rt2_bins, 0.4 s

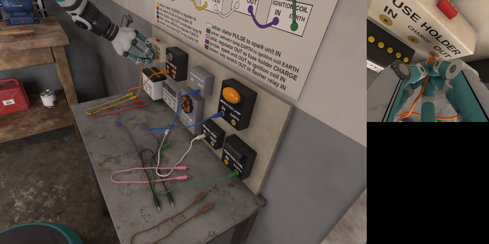R 741 -22 224, 71 -34 -61, -49 -87 -8, 6, tips 0 -10 147, 11 -3 147, 6 9 147, -7 11 147, -11 -4 147. Base. Camera 216 -711 553, 59 55 -59, 71 -70 5

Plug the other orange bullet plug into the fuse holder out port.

0 129 128 128 128 128 128 255 128 130 126 125 129 127 127 127 127 130 126 126 130 129 126 128 128 128
